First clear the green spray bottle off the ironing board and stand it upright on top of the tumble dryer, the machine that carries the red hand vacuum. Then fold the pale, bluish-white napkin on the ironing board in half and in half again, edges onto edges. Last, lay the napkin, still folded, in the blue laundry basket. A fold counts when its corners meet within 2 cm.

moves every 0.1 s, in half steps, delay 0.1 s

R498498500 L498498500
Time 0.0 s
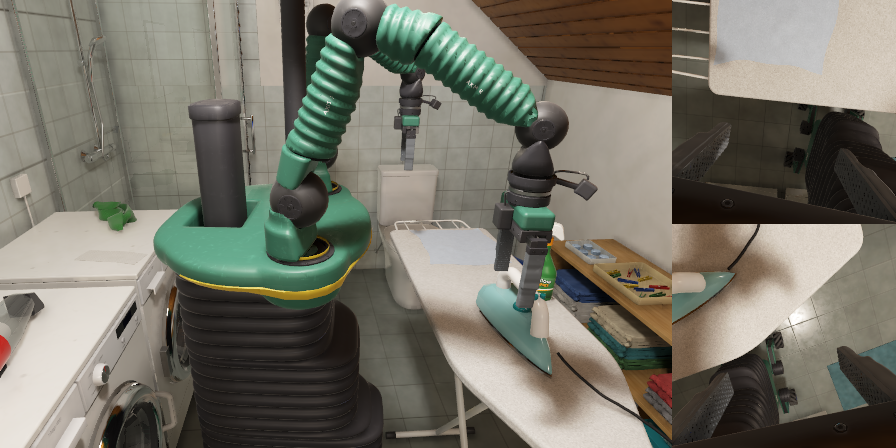C522 R573593410500600500494500400110e507490431 L554583577500600500494500400110e491485541

R498492500 L498492500
R498478500e500482500 L498478500e500482500
R496460500e500464500 L498460500e500464500
R496450500e500456500 L496450500e500456500
R496448500e498458500 L496448500e498458500
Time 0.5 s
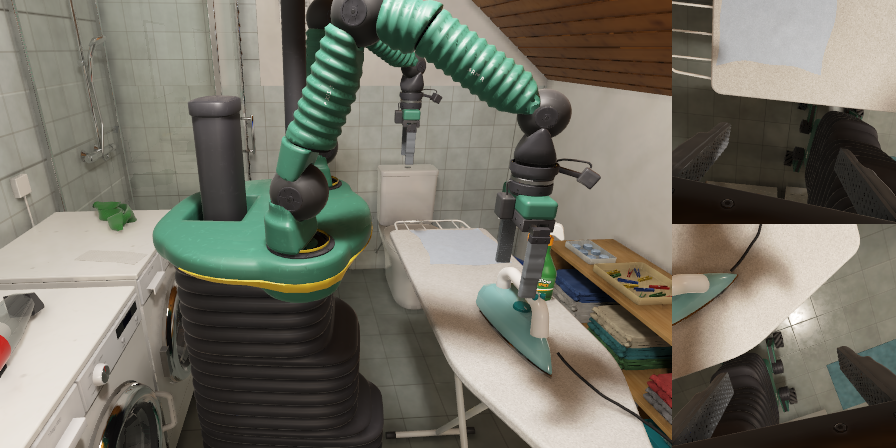C522 R573587410500600500494500400110e506486431 L554577577500600500494500400110e491482541

R498452500e500460500 L498452500e500460500
R498464500e504462498 L498464500e504460500
R498482500e508472499 L498482500e508470503
hold
hold
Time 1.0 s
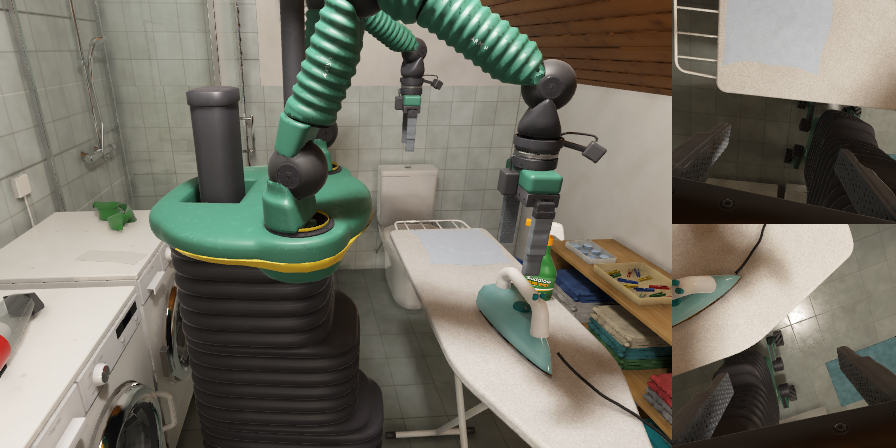C522 R573579410500600500494500400110e506476431 L554569577500600500494500400110e491471541

hold
hold
R498496506500492500500 L509500489500502498500
R499494512500484500494 L526504478
R501494520500476500500 L541508465500504498500
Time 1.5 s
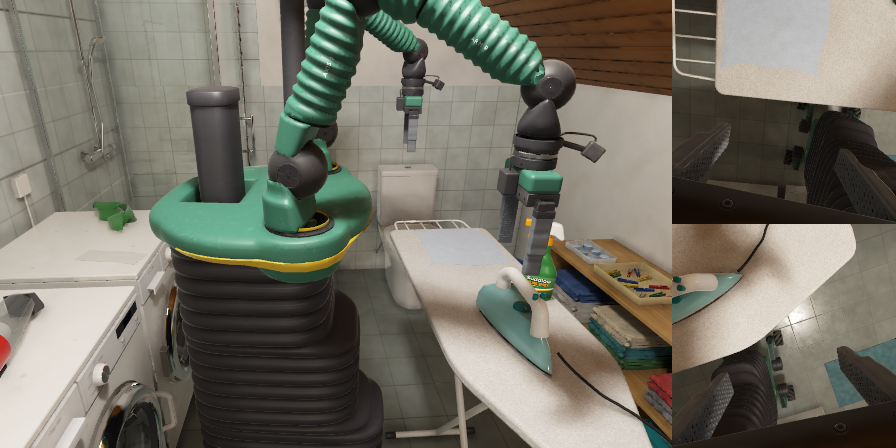C522 R573579411500600500498500400110e507476431 L556570575500600500493500400110e491471541

R502492526500472500493 L553510458498506496500
R502492530500468500500 L560512452498506494500
R500492530500464500496 L562514448498506494500
R498490530500464500500 L564514447498506494500
R500490532500464500495 L566514447498506494500
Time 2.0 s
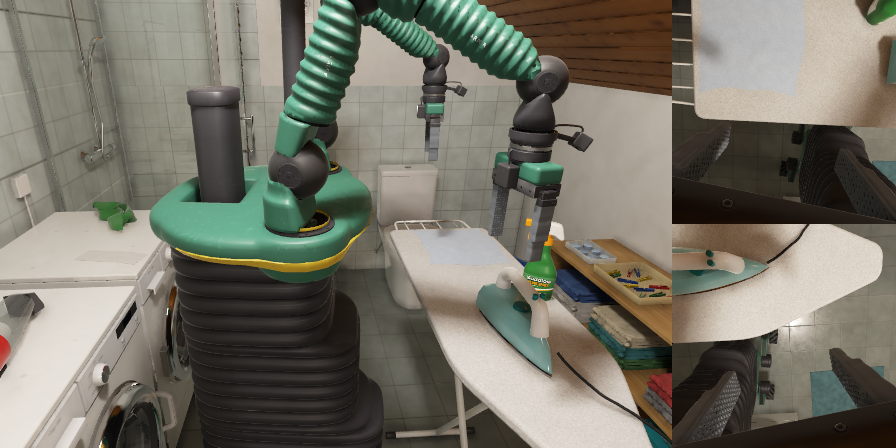C522 R574578418500600500527500404095e505475433 L571573563503600499489499401110e500472542

R500492532500464500500 L566514447498506494500
R500492530502464500495 L566514445498508494500
R500492530502464500500 L566514445499508492500
R500492530500464500495 L566514445499506492500
R500490532500464500500 L566514445498506494500
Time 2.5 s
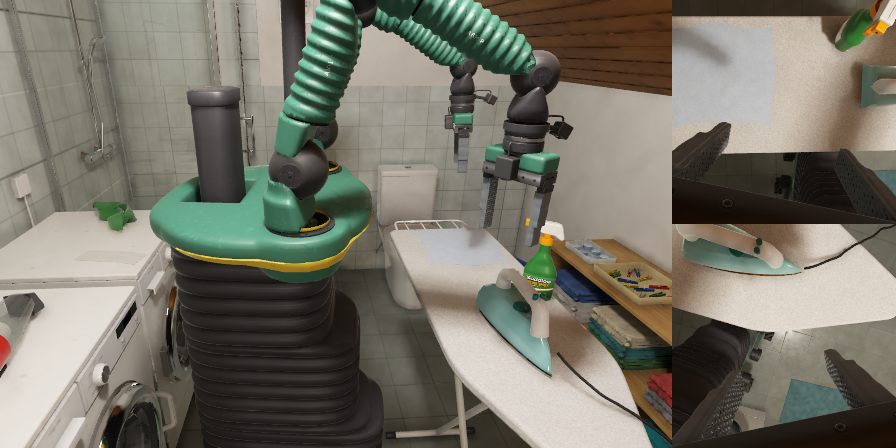C522 R575576426500600500558500418080e504475434 L590578548508600498482499402110e512476543

R500490532500464500496 L568514445498506494500
R500492532500464500500 L568514447499506492500
R500492530500464500495 L566514447499508492500
R500490530500466500500 L566512445499508492500
R500490530502466498495 L566512445498506494500
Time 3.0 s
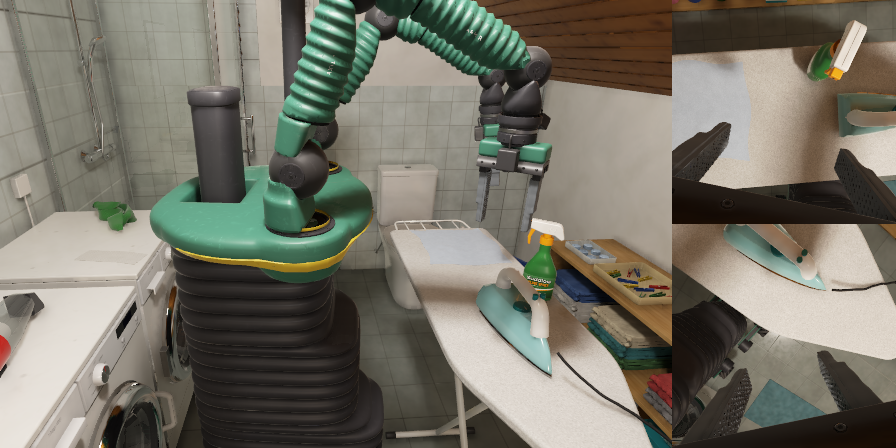C522 R575574435500600499582500443071e503474436 L608583534512599496476499403110e526482541

R500492532502464498500 L566514447500506494500
R500492530500464500496 L566514447501506492500
R502490530500464500500 L566514447499506492500
R500490530500464500496 L562512450498506494500
R498492530500468500500 L555512456498506494500
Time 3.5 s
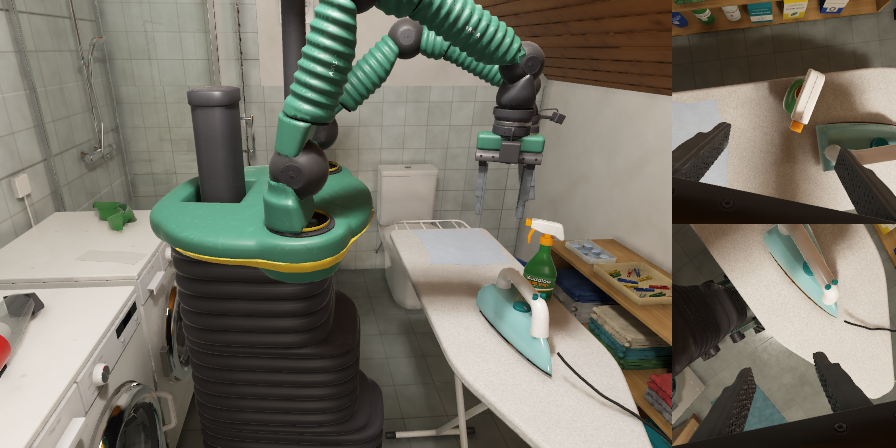C522 R576572443500600500596500473058e503474437 L626587519516599495471500404110e540493535

R498494526500472500500 L549508462498506494500
R499494520500478500500 L536506471
R499494514500484500500 L526502480500502496500
L513500489500502496500
hold
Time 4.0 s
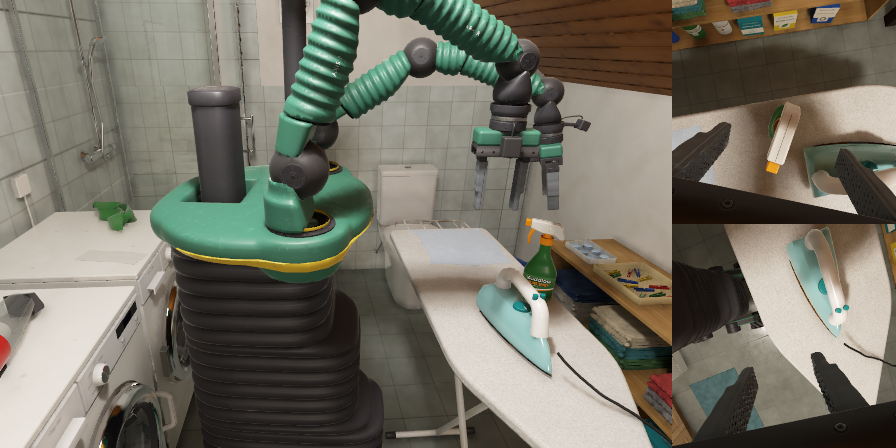C522 R577572449500600500600500494058e504474438 L637590510519598494467500406110e549504531

hold
hold
hold
hold
R496496502 L496496502
L494494502
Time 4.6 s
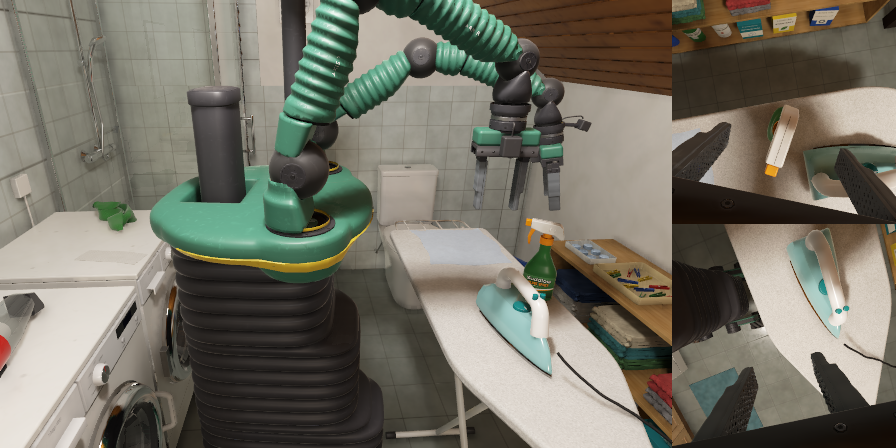C522 R577572449500600500600500494058e504474438 L637590510520598493467500406110e549504530

hold
R496496500
hold
hold
L500514500500506500500
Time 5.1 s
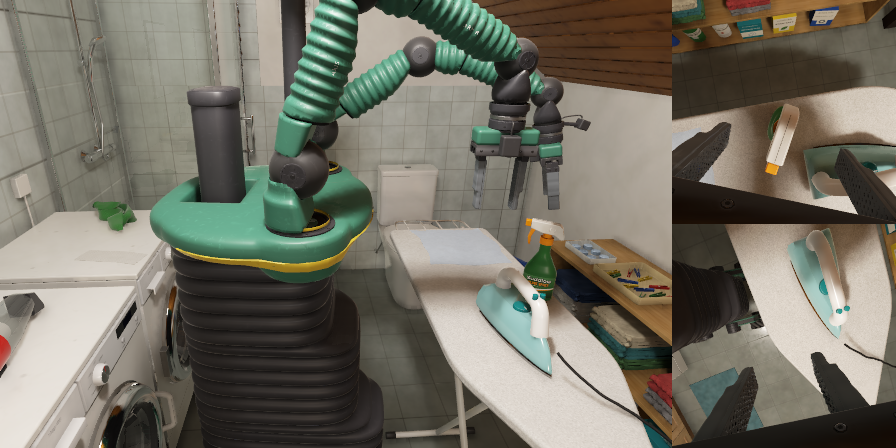C522 R576571449500600500600500494058e503474438 L637590510520598493467500406110e549503531

L500532498500512500500
L502548496500514500500
L502554496500514500500
L504554496500510500500
L504546496
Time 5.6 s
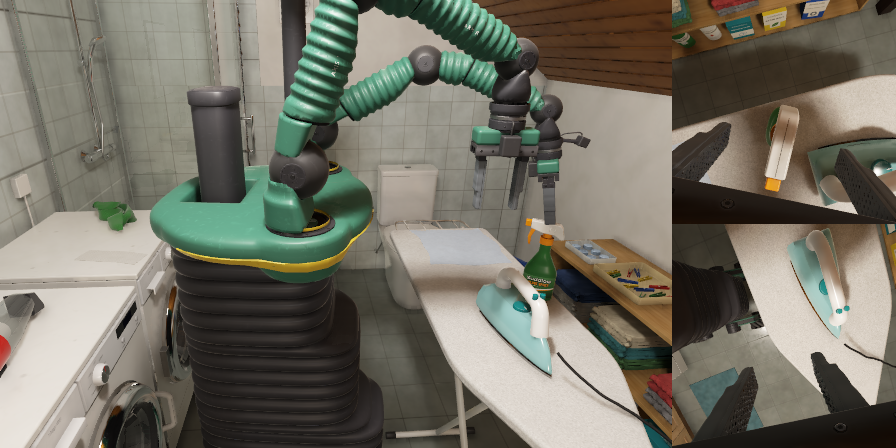C522 R576571449500600500600500494058e503474438 L638601509518598491457500410110e552508531

L504536496500502498500
L502528496
L500514498
hold
hold
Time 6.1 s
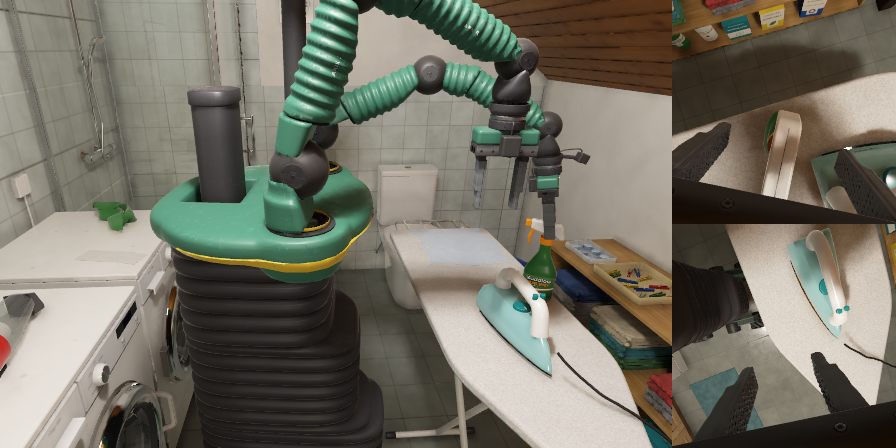C522 R576571449500600500600500494058e503474438 L640609509519598491456500410110e555514531

hold
L496498500500500500460
L498498500500500500460
L498498500500500500460
L498496500500500500460
L496496500500500500460
L496496502498500500460
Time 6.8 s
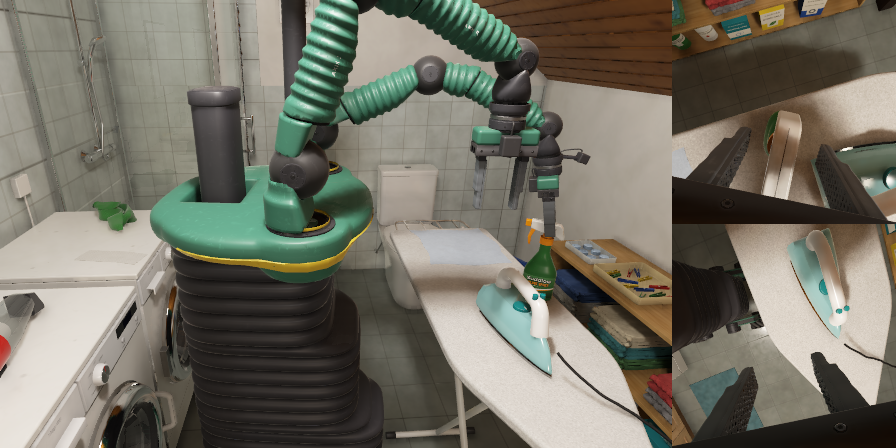C522 R576571449500600500600500494058e503474438 L640609508519598491456500410063e555514531

L498496502498500500460
L498496500500500500466
hold
L496498500
hold
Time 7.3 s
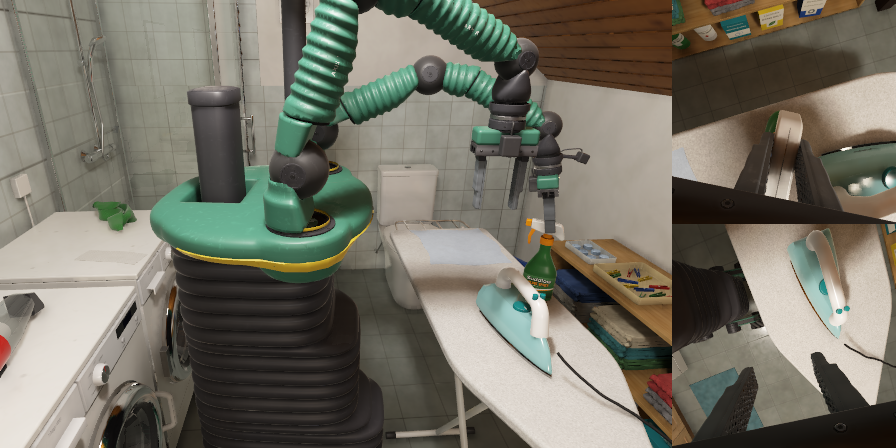C522 R576571449500600500600500494058e503474438 L640609508518598491456500410024e555514531

hold
hold
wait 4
L496476500
L496450500
L500416498
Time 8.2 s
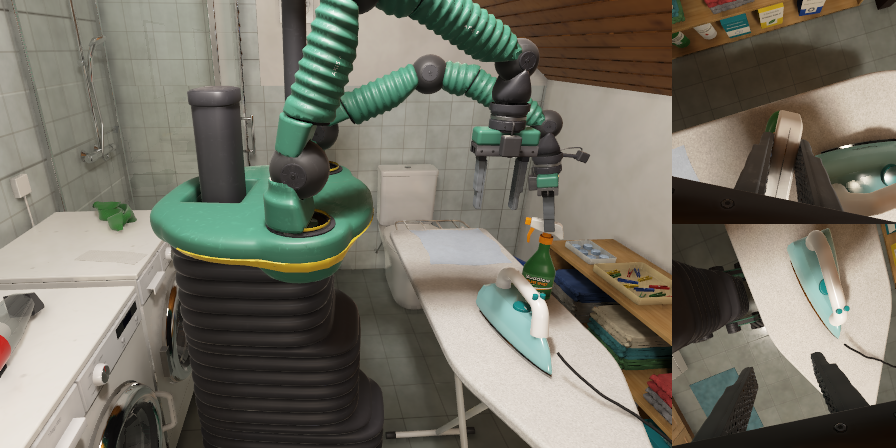C522 R577571449500600500600500494058e503474438 L639607509518598491456500410024e555513531

L494394500
L488384501
L482382503
L480384504
L475386506
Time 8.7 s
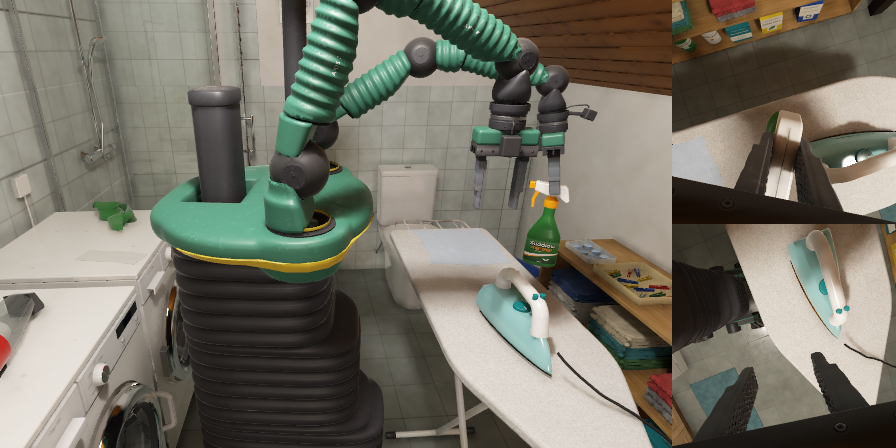C522 R576571449500600500600500494058e503474438 L637580509518598491456500410024e549504531

L462396519500496498500
L445410534500494498500
L428438553500490498500
L415464564500488500500
L408484571500488502500
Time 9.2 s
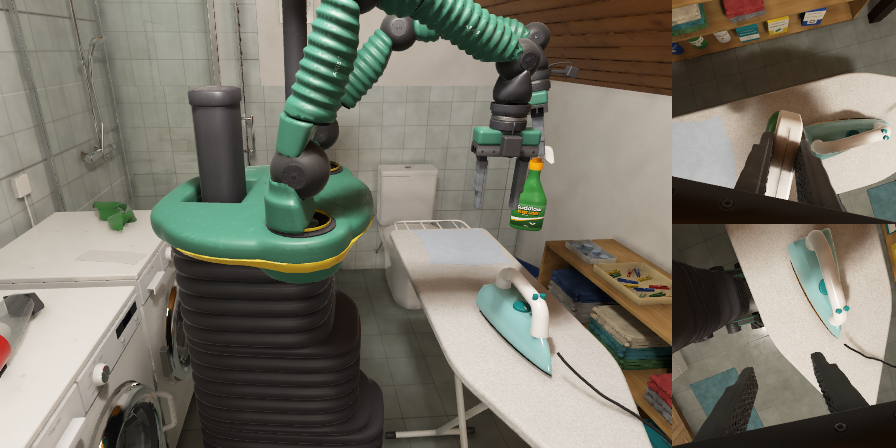C522 R576571449500600500600500494058e503474438 L624560517520598491461500408024e535488535

L410492574502488502500
L412496574502486502500
L412496572502486502500
L411496570500486502500
L410496572502486502500
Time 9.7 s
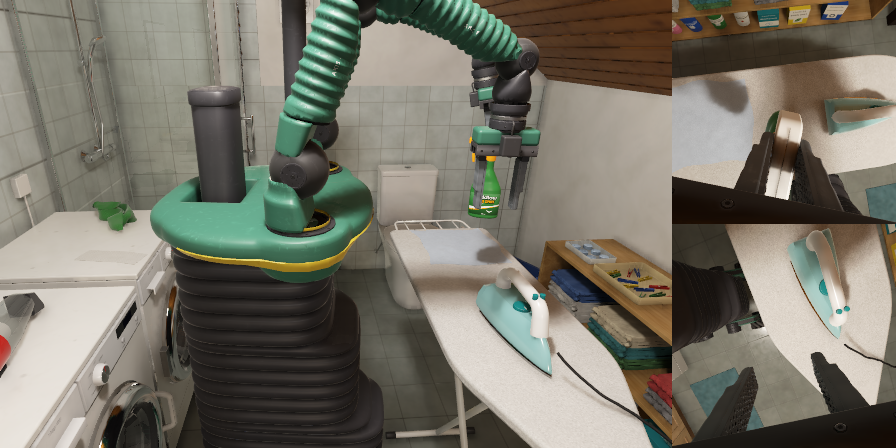C522 R576571449500600500600500494058e504474438 L601559537521598494472500404024e512475540

L410494572502486502500
L412494572500486502500
L412496572500486502500
L412496572502486502500
L412496572502486502500
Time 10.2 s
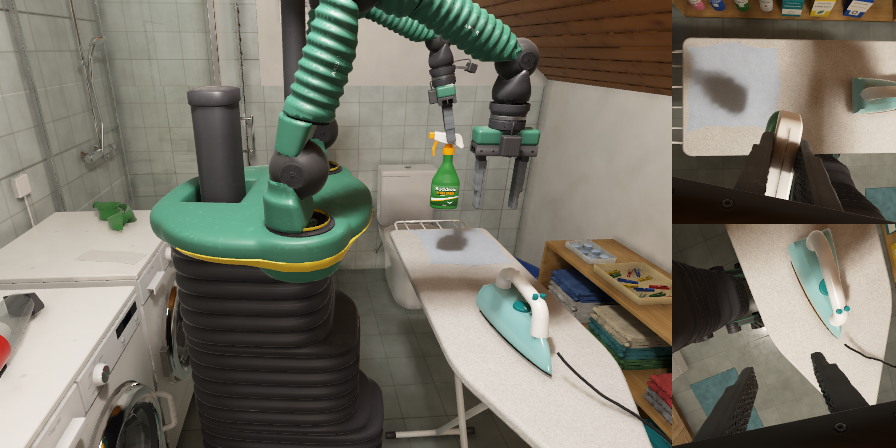C522 R576571449500600500600500494058e504474438 L578560557521598497485500401024e493471539

L412496572500486500500
L413496570500486500500
L413496570502486502500
L412496572502486502500
L412496572500486500500
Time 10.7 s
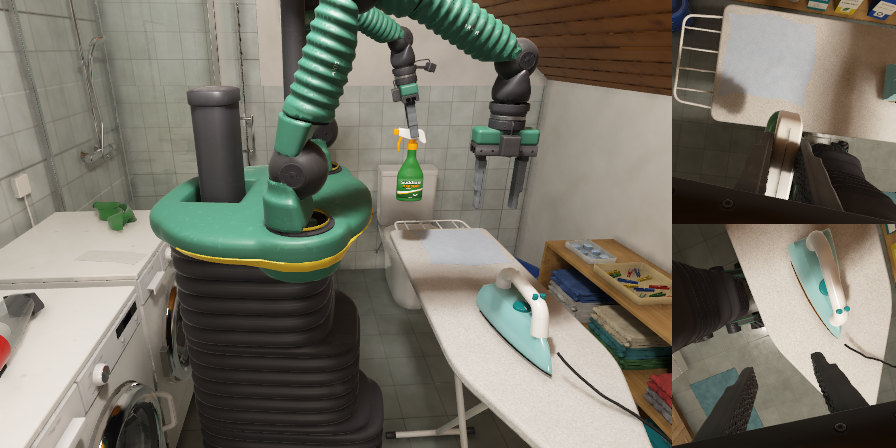C522 R576571449500600500600500494058e504474438 L556560576521598500498500400024e479471536

L412494572500486500500
L410494572502486502500
L410496572502486502500
L412496572500486502500
L412496572500486500500
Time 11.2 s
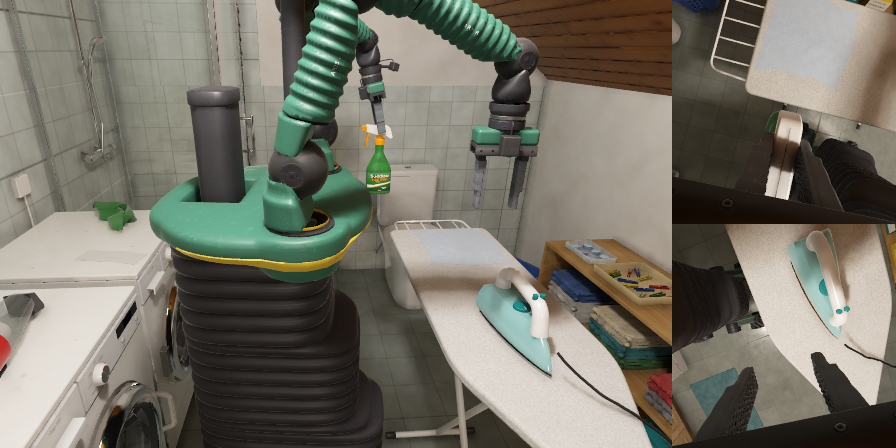C522 R576571449500600500600500494058e504474438 L533561595521598502511499401024e473472533

L412496574502486500500
L410494574502486502500
L408496571502486502500
L410496572502486502500
L410496572502486502500
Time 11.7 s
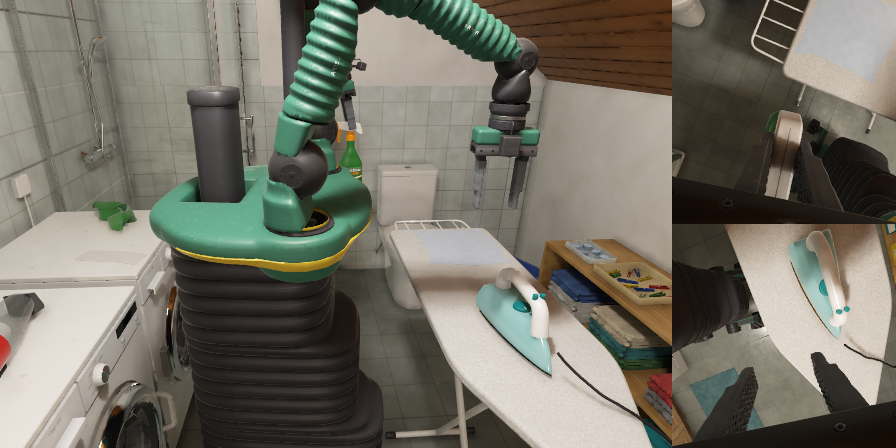C522 R576571449500600500600500494058e504474438 L510561615522598504523499403024e478471538

L417496568502486502500
L425496561502488502500
L440494546502492504500
L458494529502494504500
L477494512
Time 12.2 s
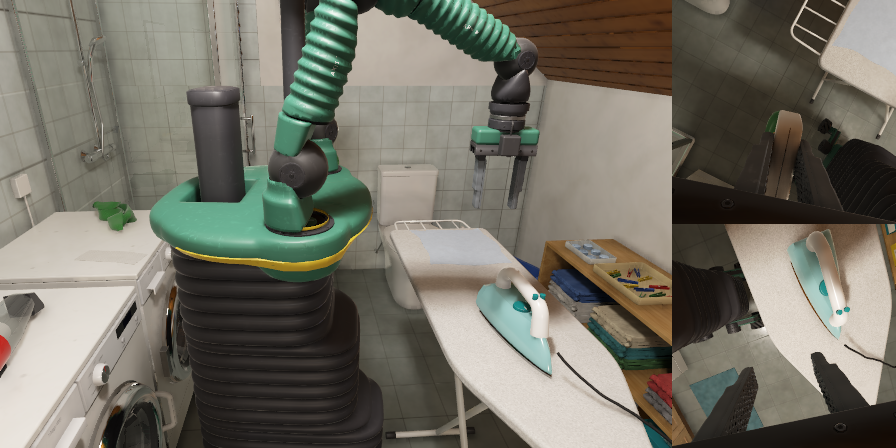C522 R576571449500600500600500494058e504474438 L492562631520598506533499405024e490472552

hold
hold
hold
hold
hold
L498492496
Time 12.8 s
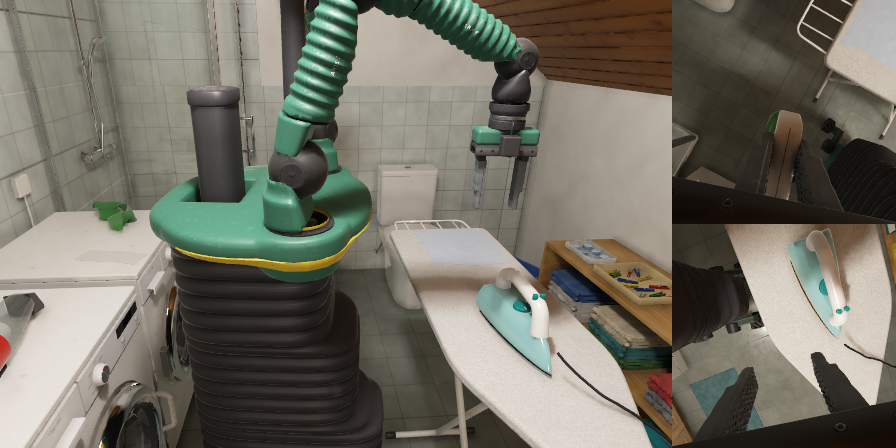C522 R576571449500600500600500494058e504474438 L490562632519598507534500406024e491473553

L498492494
hold
hold
hold
hold
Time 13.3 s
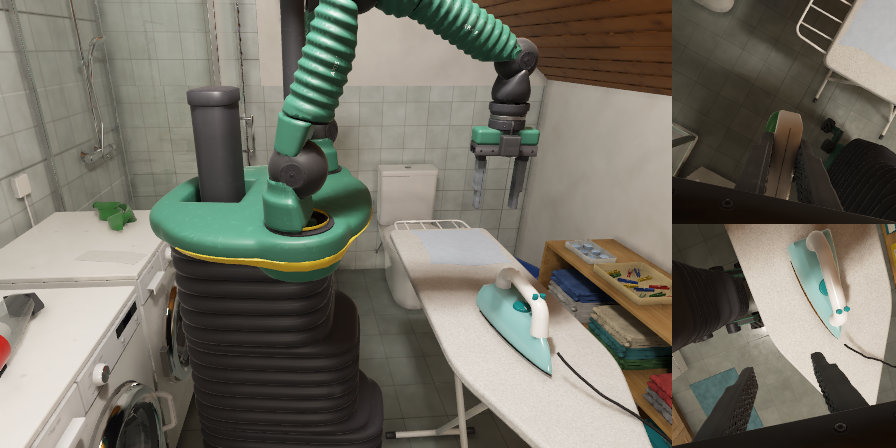C522 R576571449500600500600500494058e504474438 L490562632519598507533500406024e491472553

B500500503
L496492496 B500500509
B501500515
B501500521
B501500527
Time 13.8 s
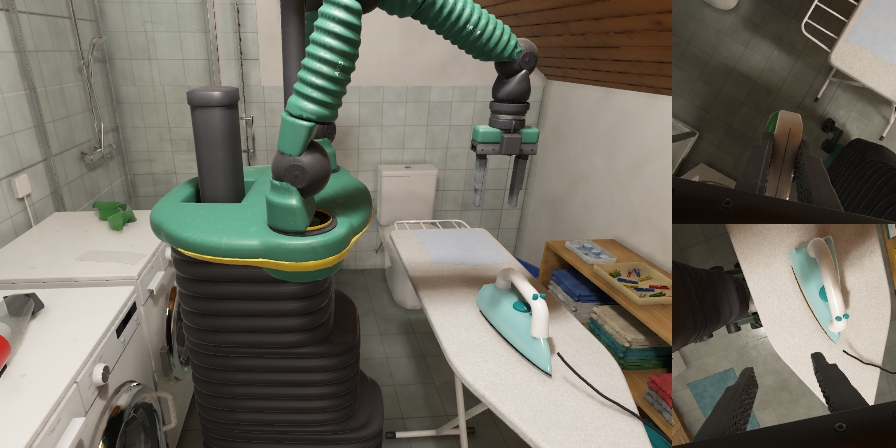C522 R578571453500600500600500497058e505474439 L486562632519598507537500407024e489472553

B501501533
B501501539
B502500544
B502500549
B502501554
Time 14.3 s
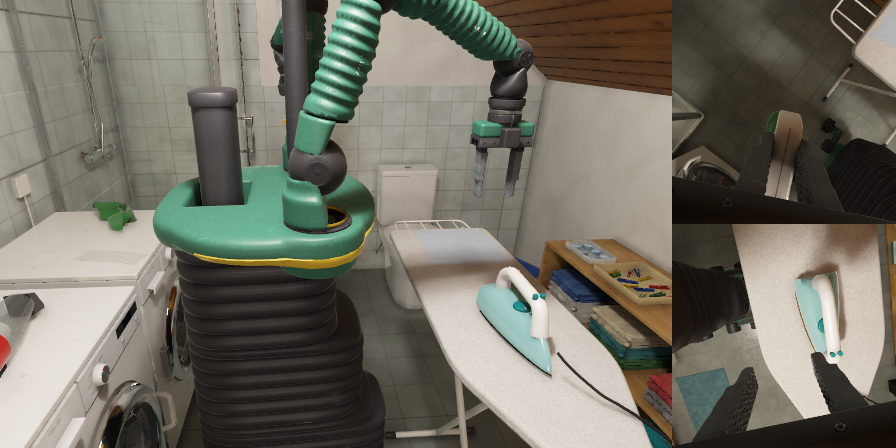C522 R583571470500600500599500512058e513474445 L465562634518598510550500413024e481472556

B502501559
B502501564
B502501567
B503501570
B503501574
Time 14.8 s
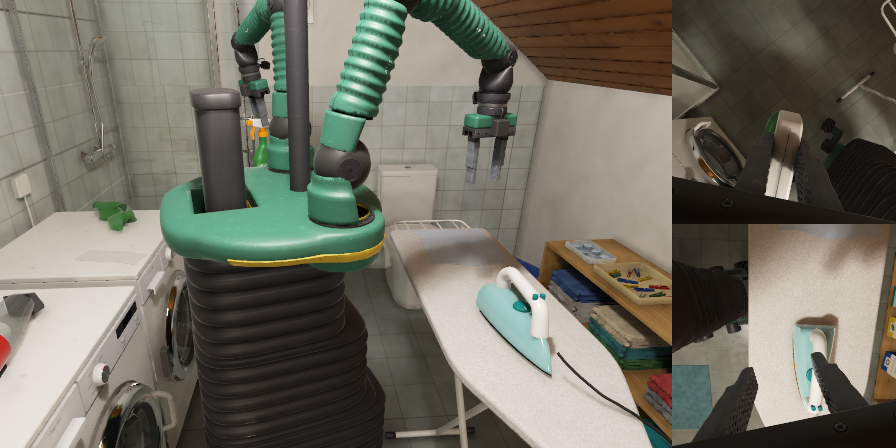C522 R585571498500600500594500535058e523474457 L432562629515598514569500428024e466472558

B503501577
B503501579
B503501580
B502501582
B502501583
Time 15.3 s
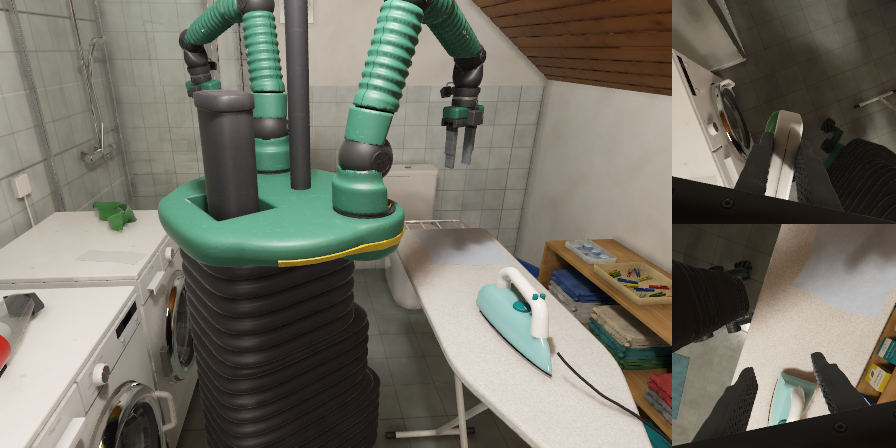C522 R579571533500600500579500562058e532474475 L393562613510598518588500452024e448472555

B503501583
B503501583
B503501583
B503501582
B503501580
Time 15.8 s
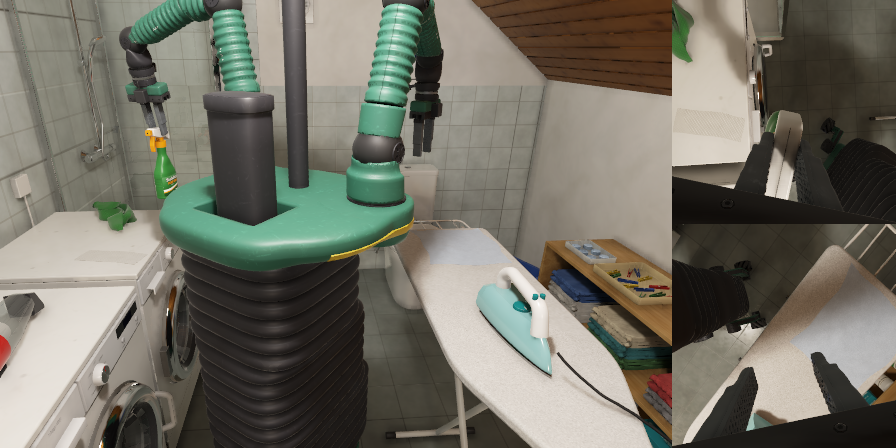C522 R560571567500600500555500584058e534474496 L359562583504598520598500482024e429472545

B503501579
B503501577
B502501573
B502501570
B503500567
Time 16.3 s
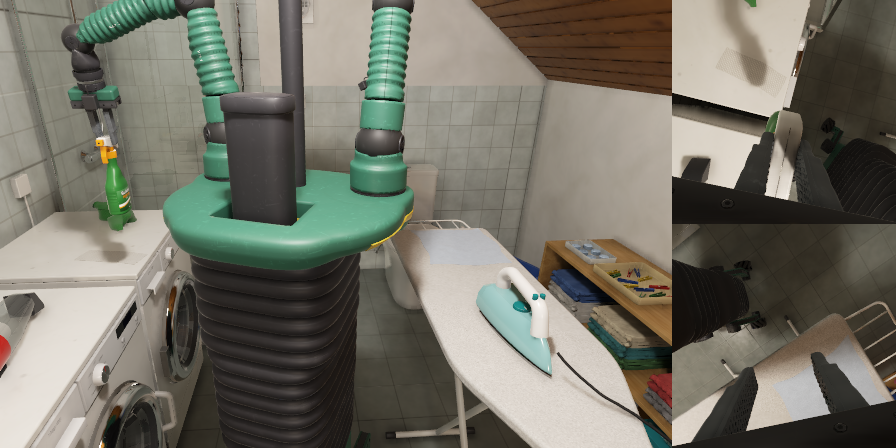C522 R535571591501600500528500596058e531474516 L338562548498598520599500512024e416472532

B503500562
B502501558
B501501554
B502501549
B502500543
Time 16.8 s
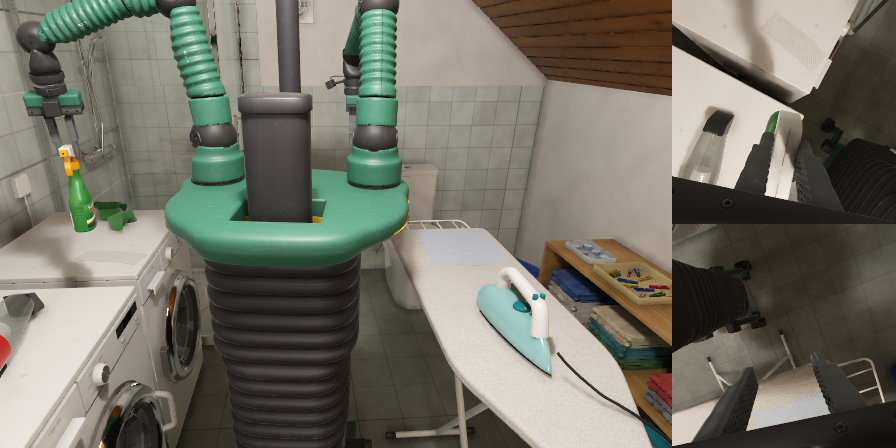C522 R511571604501600500505500600058e524474531 L330562517493598519594500534024e409472518

B501500538
B501500532
B501501526
B501500521
B501500515
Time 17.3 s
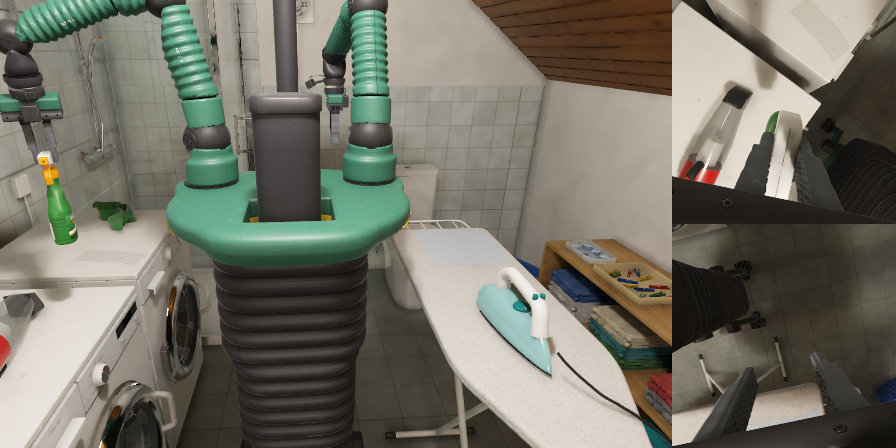C522 R497571609500600500493500600058e518474538 L328562499491598518589500546024e406472510

B500500508
hold
hold
L500512506
L495536518
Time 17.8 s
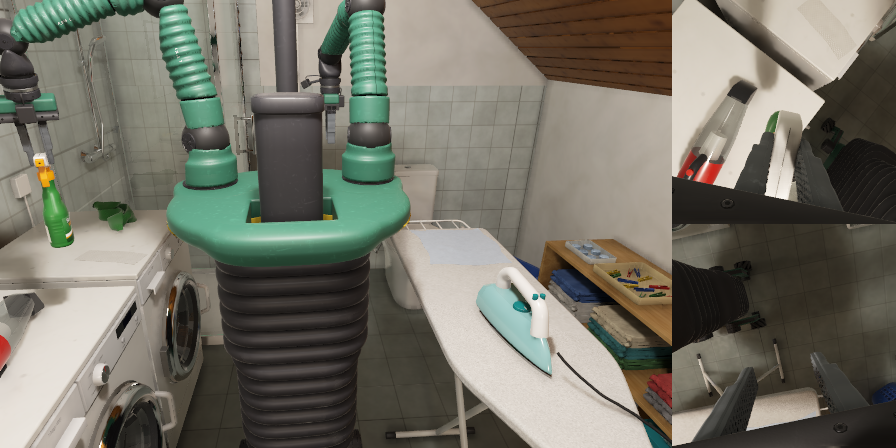C522 R495571609500600500490500600058e517474540 L328562496490598518588500548024e406472508

L490558523
L490572525
L493574519
L497568512
L500564504
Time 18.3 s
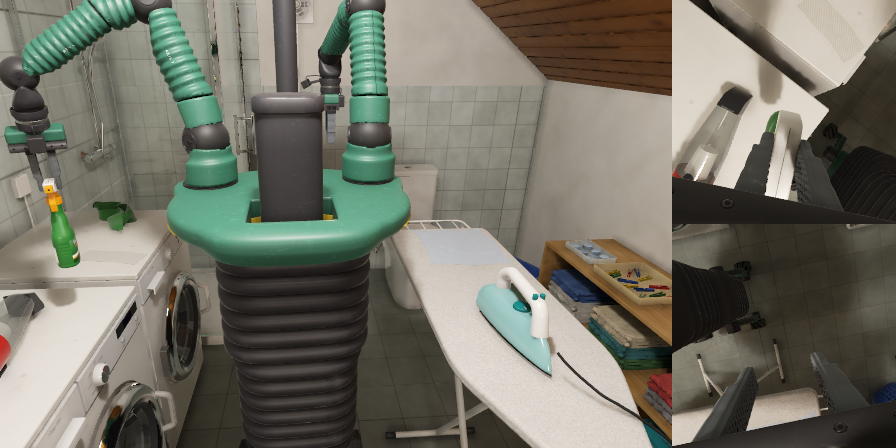C522 R494571609500600500490500600058e517474540 L324581503490598518588500548024e397475514

L504564498
L504564496
L504564498
L504564496
L504562496
